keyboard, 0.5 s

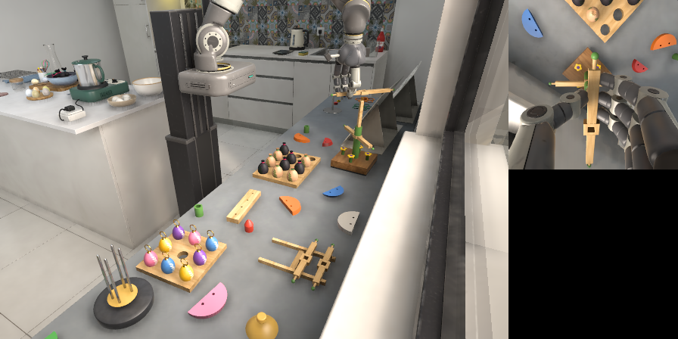R 342 329 1202, 3 100 9, -17 -8 98, 10, tips 0 -18 176, 30 16 178, 0 15 178, -30 16 178. Base. Camera 1451, -2 48 88, 100 3 0

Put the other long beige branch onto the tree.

> a1 f16 w1 k1 x10
